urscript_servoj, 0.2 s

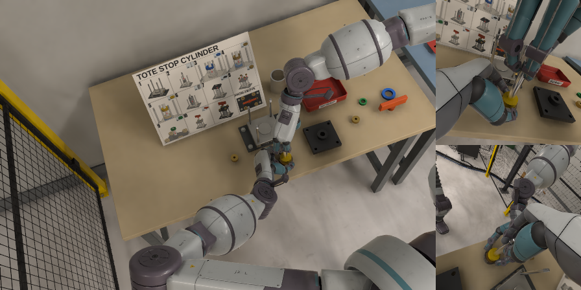R joints 118 29 -107 101 122 -53 -62, 597 64 137, 0 -2 -100, -47 88 -1, 1, tips 19 47 152, 34 67 154, 8 71 154. L joints -67 126 47 121 -29 -29 173, 597 70 33, 3 -76 -65, -100 -4 0, 22, tips 22 -28 153, 23 -85 155, 9 -56 79. Torso joints 452. Base. Camera 121 445 1350, 44 -14 -89, -52 -85 -12
servoj([2.0665, 0.5076, -1.8697, 1.7598, 2.1353, -0.9189, -1.0823]) # right
rq_move(252) # right
set_thumb([0.019, 0.047, 0.152]) # right
set_index([0.034, 0.067, 0.154]) # right
set_middle([0.008, 0.071, 0.154]) # right
servoj([-1.1649, 2.2069, 0.8207, 2.1164, -0.5061, -0.5106, 3.0152]) # left
rq_move(207) # left
set_thumb([0.022, -0.028, 0.153]) # left
set_index([0.023, -0.085, 0.155]) # left
set_middle([0.009, -0.056, 0.079]) # left
set_torso([0.452])
set_base([0.000, 0.000, 0.0000])

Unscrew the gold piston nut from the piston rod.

servoj([2.1298, 0.5562, -1.9568, 1.8664, 2.0014, -0.6813, -0.7205]) # right
rq_move(255) # right
set_thumb([0.027, 0.068, 0.145]) # right
set_index([0.032, 0.059, 0.151]) # right
set_middle([0.008, 0.059, 0.149]) # right
servoj([-1.1684, 2.2099, 0.8223, 2.1130, -0.5071, -0.5127, 3.0167]) # left
rq_move(239) # left
set_thumb([0.023, -0.051, 0.148]) # left
set_index([0.026, -0.062, 0.148]) # left
set_middle([0.009, -0.055, 0.080]) # left
set_base([0.000, 0.000, -0.0001])
